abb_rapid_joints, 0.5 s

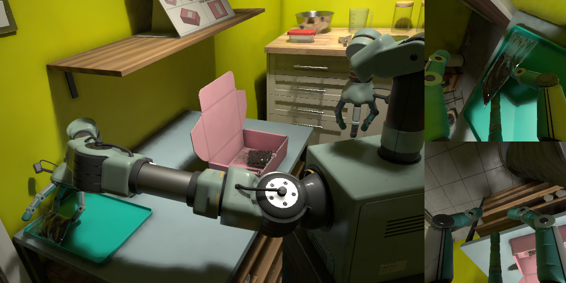R joints 105 35 -73 118 -116 134 129, 384 -139 943, 0 1 -100, 1 100 1, 47, tips 0 -32 146, 27 16 146, -27 16 146. L joints 119 68 -134 63 -158 138 -44, 328 730 845, -54 42 -73, 82 45 -35, 83, tips 0 32 147, 73 -42 146, -29 -16 147. Torso joints 181. Base. Camera -424 385 1413, 87 -11 -48, -17 -98 -8
T_ROB_R: MoveAbsJ [104.6,35.4,-73.2,118.1,-116.4,133.5,128.8], vmax, fine, tool0;
T_ROB_R: g_MoveTo 46.8;
T_ROB_R: Set_thumb [0.0,-31.7,146.2];
T_ROB_R: Set_index [26.7,15.6,146.1];
T_ROB_R: Set_middle [-27.5,15.8,146.4];
T_ROB_L: MoveAbsJ [118.7,68.4,-134.2,63.1,-158.2,137.9,-44.3], vmax, fine, tool0;
T_ROB_L: g_MoveTo 83.4;
T_ROB_L: Set_thumb [0.0,32.2,147.0];
T_ROB_L: Set_index [72.6,-42.3,145.7];
T_ROB_L: Set_middle [-28.6,-16.1,147.0];
Set_torso [180.9];
Set_base [0.0,0.0,0.0];

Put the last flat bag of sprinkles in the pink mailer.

T_ROB_R: g_MoveTo 46.6;
T_ROB_R: Set_thumb [0.0,-32.2,145.8];
T_ROB_R: Set_index [26.7,15.6,145.9];
T_ROB_R: Set_middle [-27.6,15.7,146.3];
T_ROB_L: MoveAbsJ [117.4,69.0,-133.1,63.0,-157.8,136.3,-43.0], vmax, fine, tool0;
T_ROB_L: g_MoveTo 82.1;
T_ROB_L: Set_thumb [0.0,32.3,147.0];
T_ROB_L: Set_index [72.8,-42.6,145.6];
T_ROB_L: Set_middle [-25.6,-16.1,146.1];
